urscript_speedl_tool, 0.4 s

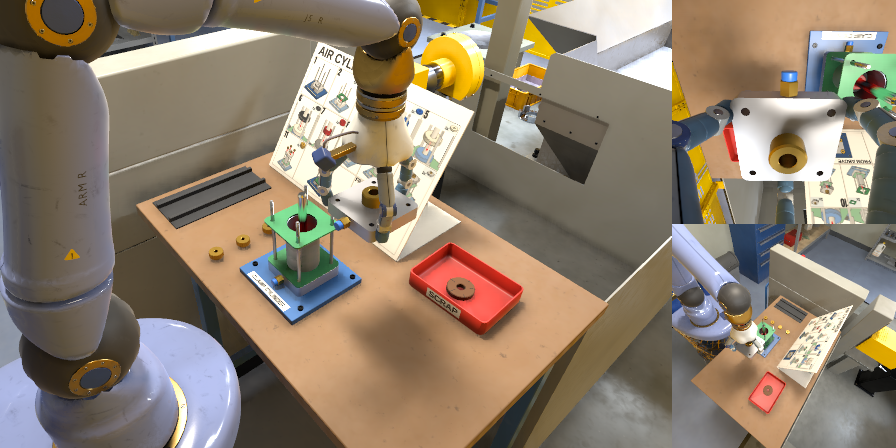R 61 422 551, 0 100 0, -19 0 98, 101, tips 0 -56 146, 54 33 146, -48 30 146. Base. Camera 646, 2 64 77, 100 -3 0

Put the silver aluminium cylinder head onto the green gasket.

speedl(in_tool([0.064, 0.074, 0.008, 0.00, 0.00, 0.00]), a=5)
rq_move(100)
set_thumb([0.000, 0.000, 0.000])
set_index([0.000, 0.000, 0.000])
set_middle([0.000, 0.000, 0.000])
set_base([0.000, 0.000, 0.000])
